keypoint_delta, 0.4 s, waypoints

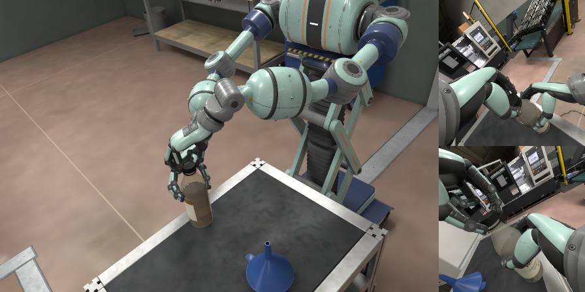R -154 651 646, 35 43 -83, -92 1 -38, 59, tips 15 11 124, 21 85 125, 4 86 125, -12 86 121. L -157 563 649, -11 99 -2, 97 11 20, 31, tips 17 -21 124, 24 -65 125, 6 -68 125, -10 -41 59. Camera 772, -8 62 78, 99 13 0

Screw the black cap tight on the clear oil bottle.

R500500500487500495514499506t501532493i499482498m500490498r501494500 L499500502516503512487498476t498510500i500484500m500490500r500501504
